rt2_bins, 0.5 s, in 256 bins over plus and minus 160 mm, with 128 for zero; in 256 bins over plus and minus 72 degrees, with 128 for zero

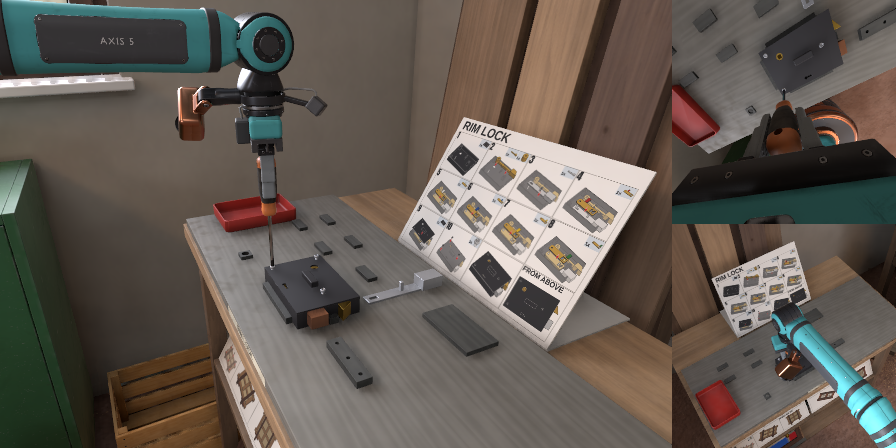R 665 33 207, 0 0 -100, -22 -97 0, 33. Camera 464 -708 478, 37 84 -41, 92 -40 0

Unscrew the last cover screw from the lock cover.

0 127 128 132 128 128 110 201
